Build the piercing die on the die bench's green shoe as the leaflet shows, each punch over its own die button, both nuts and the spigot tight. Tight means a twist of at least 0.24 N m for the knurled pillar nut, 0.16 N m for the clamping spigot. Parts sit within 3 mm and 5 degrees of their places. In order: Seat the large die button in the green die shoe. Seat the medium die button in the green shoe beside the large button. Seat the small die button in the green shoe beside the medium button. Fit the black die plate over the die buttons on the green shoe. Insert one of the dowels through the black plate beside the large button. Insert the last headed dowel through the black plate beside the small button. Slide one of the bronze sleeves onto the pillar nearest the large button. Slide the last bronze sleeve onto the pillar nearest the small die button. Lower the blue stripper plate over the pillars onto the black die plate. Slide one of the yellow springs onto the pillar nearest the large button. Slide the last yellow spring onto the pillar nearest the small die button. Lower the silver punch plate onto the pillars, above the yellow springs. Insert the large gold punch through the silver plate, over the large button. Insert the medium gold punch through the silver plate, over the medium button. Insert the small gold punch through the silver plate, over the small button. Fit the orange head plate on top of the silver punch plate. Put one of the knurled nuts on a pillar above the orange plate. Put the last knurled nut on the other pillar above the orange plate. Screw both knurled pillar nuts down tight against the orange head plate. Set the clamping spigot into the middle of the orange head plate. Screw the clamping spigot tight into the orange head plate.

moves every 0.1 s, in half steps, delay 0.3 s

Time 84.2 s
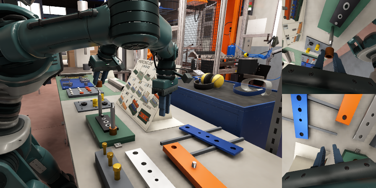C515 R525557404500600500444500417024e501488335 L459540447466586538426500433026e445468489

L500504500
L502514499499500498500
L502522499
L502524499
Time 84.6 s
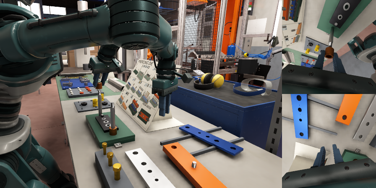C515 R525557404500600500444500417024e501488335 L459541447466586538426500433026e445469490

L500526500
L500526500
L500528500
L500528500
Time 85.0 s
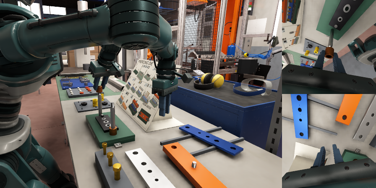C515 R525557404500600500444500417024e501488335 L459546447467587537426500433026e446471489

L500540500
L500558500
L500570500
L500572500
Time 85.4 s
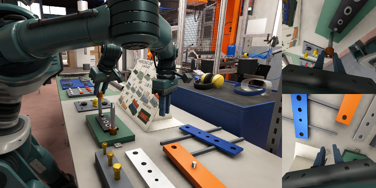C515 R525557404500600500444500417024e501488335 L459552447467587537426501433026e447474489

L500566500
L500554500
L500540500
L500522500
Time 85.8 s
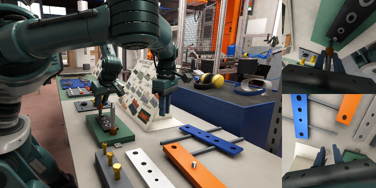C515 R525557404500600500444500417024e501488335 L459566447467586538426501433026e450483488

L502510499
L500504500
hold
L500500500
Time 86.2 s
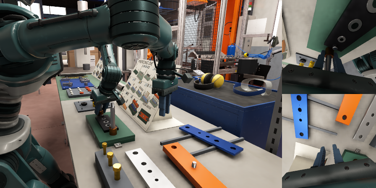C515 R525557404500600500444500417024e501488335 L459574447467587538426501433026e452489487

hold
R509498499500502500540 L500500500500500500514
R522498498500504500540
R547496497500508500540 L500492500
R575492496500514500500 L500476500
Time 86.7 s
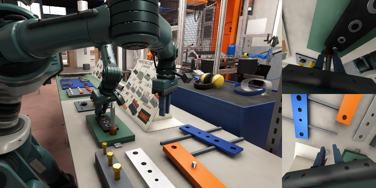C515 R525557404500600500444500417025e501488335 L459574447467587538426501433027e452489487

R595488493500518500500 L502450499496500498500
R605488491500520500500 L502420499493500493500
R606490493500522500500 L502400499489500490500e470430535
R606498493499524498500 L503392501485500488500e461426540
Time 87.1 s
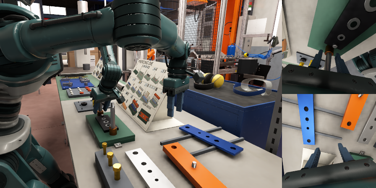C515 R537556404499600500437500422061e502489338 L459571447467587537426501433040e451488487

R590518494501524497500 L504400514483500487500
R565548495501524497500 L504412537481500484500
R538560497499518498500 L503442566480500482500
R519552500499510498500 L502478591480500482500
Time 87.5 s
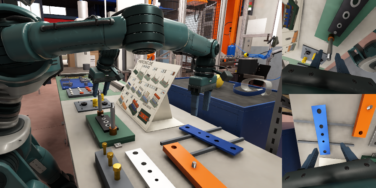C515 R559555402499600501426499433070e505491350 L459550447475592529426501433040e446475494

R506532501499504498500 L502512602482500486500e413520603
R500516500 L503532604484500486500e412534594
L504550589484500486500e419542578
L502570572484500486500
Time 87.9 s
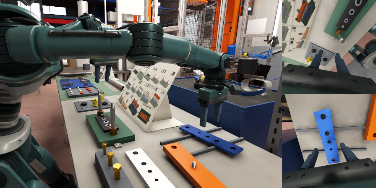C515 R566565402499600501419499442070e506498359 L460540462487598515426500433040e431470513

R502500499 L502574548487500487500
L502558522492500491500
L502534503495500496500
L502514499
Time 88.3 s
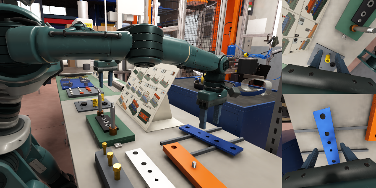C515 R566567402499600500419500442070e506499359 L460552480497600503426500433040e414478530

L500504500
hold
hold
hold
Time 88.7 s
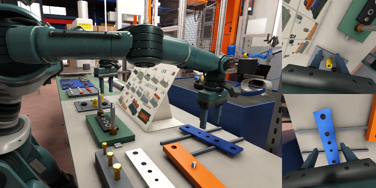C515 R566567402499600500419500442070e506499359 L460559481500600500426500433040e411484533

R500512500
R500526500
R498542501
R498548501
R498544501500502500500
R500534500
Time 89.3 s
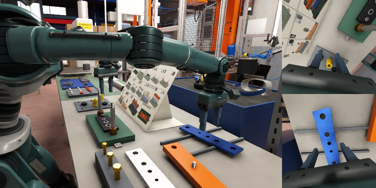C515 R566569402499600500419499442070e506500360 L460559481500600500426500433040e411484533

R500518500
hold
hold
R500500500500500500472
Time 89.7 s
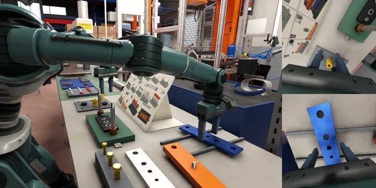C515 R566578402499600500418499443070e506505361 L460559481500600500426500433040e411484533

hold
hold
hold
R500498500
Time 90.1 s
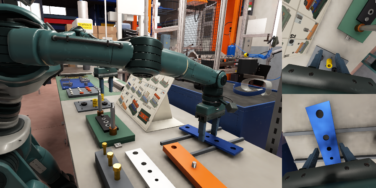C515 R566579402499600500418500443060e506505362 L460559481500600500426500433040e411484533

R500484500
R499464498
R492430495
R478402490502502499500e497436450
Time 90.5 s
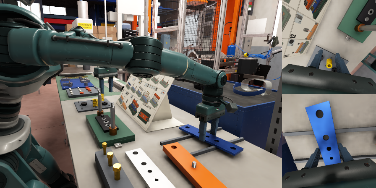C515 R566579402499600500418499443056e506505362 L460559481499600500426500433040e411484533

R451404478502504499500
R428424467501504502500
R413448458499504503500
R405458453
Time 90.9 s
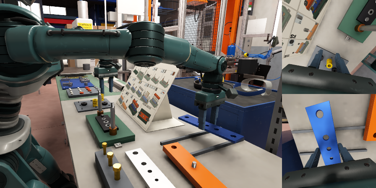C515 R563565400500600501418500443056e506498356 L460559481499600500426500433040e411484533

R401466453500504500500
R399468454
R398468460501504502500
R396466468e456492433
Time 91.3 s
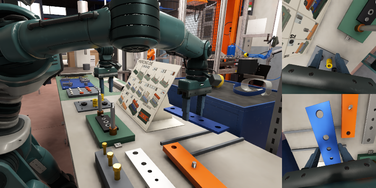C515 R544555391500600500416500445056e501489335 L460559481499600500426500433040e411484533

R393462484499504503500
R393462498
R394462514500504500500
R397462531500504500500
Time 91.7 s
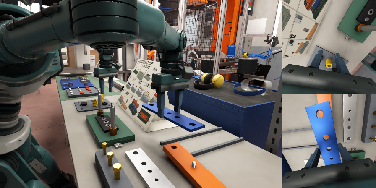C515 R523549383500600500415500448056e491488318 L460559481499600500426500433040e411484533

R406462549501504502500
R411462562501504502500e525462548
R419464574e533452569
R426466581500502500500e537450586
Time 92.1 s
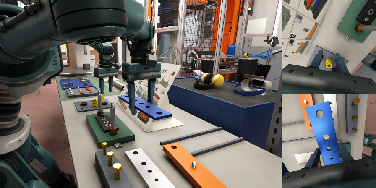C515 R501542387500600500413500450056e488487313 L460559481499600500426500433040e411484533

R429468586500504500500e534450597
R432470587e526450604
R432474587501502502500e520452608
R434486583501504502500e512460608
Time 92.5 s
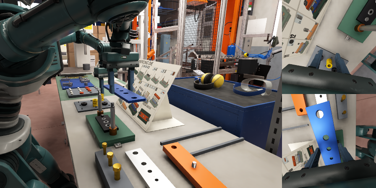C515 R485536402500600500412500453056e494478326 L460559481499600500426500433040e411484533

R448516568e510482592
R466544544500504500500e511506571
R483550522e512516542
R494540509e508516521
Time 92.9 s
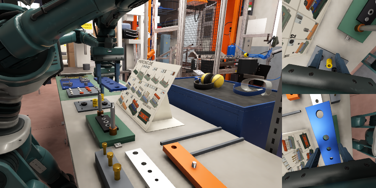C515 R472533419500600499411500455056e498468348 L460559481500600500426500433040e411484533

R498520504e504510507
R498504501e501504502
Re499498498
R500496500
